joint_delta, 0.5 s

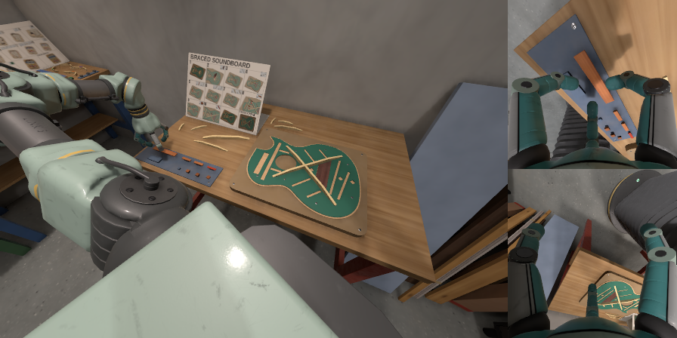R joints 122 66 -99 131 -107 119 95, 332 -299 220, 0 0 -100, -35 94 0, 142, tips 0 -82 147, 71 41 147, -71 41 147. L joints 57 111 -83 85 -99 80 -29, 173 716 47, 0 0 -100, 93 37 0, 43, tips 0 30 133, 26 -15 133, -25 -14 132. Torso joints 359. Base. Head 45 50. Camera 77 56 529, 45 45 -77, 71 -71 0

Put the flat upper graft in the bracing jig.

Ri500500500m500500500 L509491454523508446543499t500501501i500500500m500499500 B500500500
